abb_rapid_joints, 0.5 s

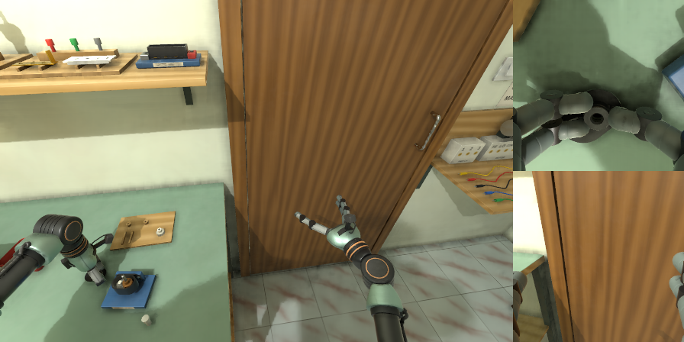R joints 6 -2 92 67 -32 19, 651 -106 155, 86 50 -7, 50 -86 4, 126, tips 0 -75 146, 12 74 147, -12 74 147. L joints -2 53 85 51 -84 50, 414 546 4, 3 3 -100, -59 -80 -5, 12, tips 0 16 129, 12 -13 130, -12 -14 131. Torso joints 726. Base. Camera 137 14 699, 77 12 -63, 16 -99 0
T_ROB_R: MoveAbsJ [5.6,-2.4,92.1,67.2,-32.3,18.9], vmax, fine, tool0;
T_ROB_R: g_MoveTo 126.1;
T_ROB_R: Set_thumb [0.0,-74.9,145.6];
T_ROB_R: Set_index [11.5,73.6,146.7];
T_ROB_R: Set_middle [-11.5,73.6,146.7];
T_ROB_L: MoveAbsJ [-1.6,52.9,85.4,51.2,-83.6,50.1], vmax, fine, tool0;
T_ROB_L: g_MoveTo 12.4;
T_ROB_L: Set_thumb [0.0,16.1,128.6];
T_ROB_L: Set_index [11.5,-12.6,130.3];
T_ROB_L: Set_middle [-11.5,-14.4,130.9];
Set_torso [726.1];
Set_base [0.0,0.0,0.0];

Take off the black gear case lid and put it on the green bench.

T_ROB_R: MoveAbsJ [5.7,-2.5,92.1,67.1,-32.3,18.9], vmax, fine, tool0;
T_ROB_L: MoveAbsJ [-1.7,52.8,85.4,51.1,-83.5,50.2], vmax, fine, tool0;
T_ROB_L: g_MoveTo 22.6;
T_ROB_L: Set_thumb [0.0,21.6,128.8];
T_ROB_L: Set_index [11.5,-17.0,130.5];
T_ROB_L: Set_middle [-11.5,-19.9,131.4];
